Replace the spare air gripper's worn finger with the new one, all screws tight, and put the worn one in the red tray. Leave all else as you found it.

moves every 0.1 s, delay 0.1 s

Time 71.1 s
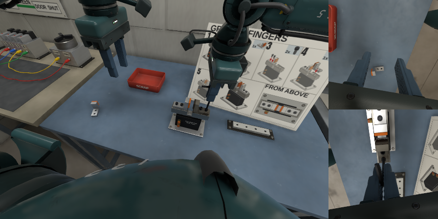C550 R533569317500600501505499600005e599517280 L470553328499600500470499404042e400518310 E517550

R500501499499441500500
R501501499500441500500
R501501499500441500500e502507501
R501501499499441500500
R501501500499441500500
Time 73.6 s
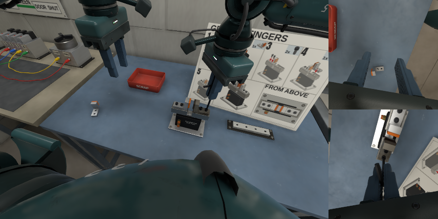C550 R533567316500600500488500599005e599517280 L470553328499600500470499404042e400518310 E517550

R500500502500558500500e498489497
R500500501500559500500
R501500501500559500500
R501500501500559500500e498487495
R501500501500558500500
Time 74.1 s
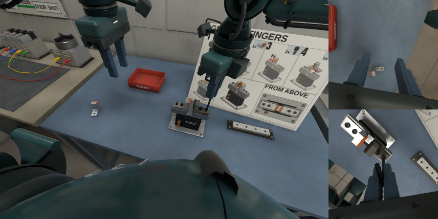C550 R534567317500600500584500554005e598511278 L470553328499600500470499404042e400518310 E517550

R501499500500558500500
R501500500500558500500
R501501500500558500500
R501500499500559500500e495484494
R501500499500558500500
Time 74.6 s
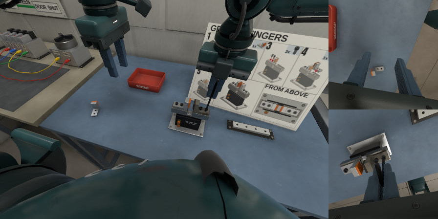C550 R534567317500600500586500449005e597505276 L470553328499600500471499404042e400518310 E517550

R501500499500558500500
R501501499500554500500
R500501499500534500500
R500501500500512500500
R500503501
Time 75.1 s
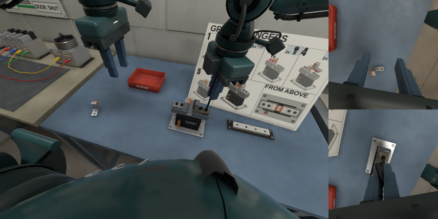C550 R535567317500600500518500402005e594498273 L470553328499600500470499404042e400518310 E517550

R500504501
R500504500
R500504500
hold
hold
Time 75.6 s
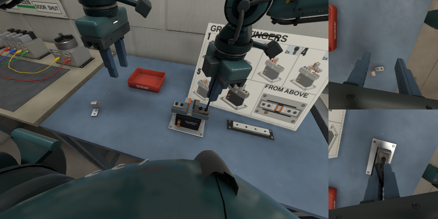C550 R535569317500600500518500402005e594498273 L470553328499600500470499404042e400518310 E517550

R500502500500475500500
R499502501500451500500
R499502501500442500500e505513505
R499502500500441500500
R499502500500440500500
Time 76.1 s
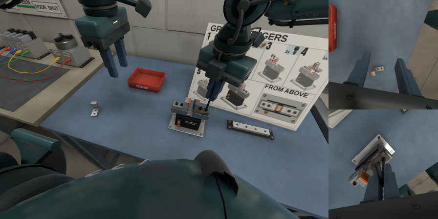C550 R535569317501600500576500436005e596502275 L470553328499600500471499404042e400518310 E517550

R499502500499441500500
R500502500499441500500
R500502499499441501500
R500502499499440500500e504511503
R499502499500441500500
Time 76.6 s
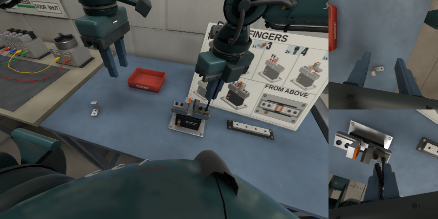C550 R534569317500600501592500540005e598510278 L470553328499600500470499404042e400518310 E517550

R499502498500441500500
R500502499499441500500
R500502499499441500500
R500501498500440500500e502509502
R501501498500440500500
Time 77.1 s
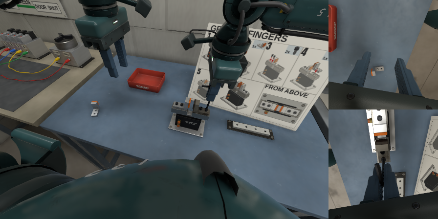C550 R533569317500600500505500600005e599516280 L470553328499600500470499404042e400518310 E517550

R501502499499441500500
R502502499499441500500
R502502499500441500500
R502502499500442500500e503507500
R502502500500441499500
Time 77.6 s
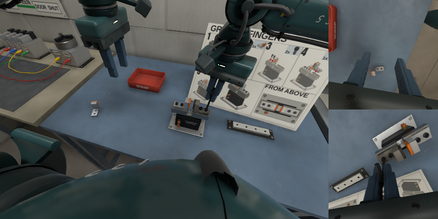C550 R534569316499600500412499548005e600521281 L470553328499600500470499404042e400518310 E517550

R502502500500441499500
R502502500500441500500
R501502500500441500500
R501501500500445499500
R500499501500468499500
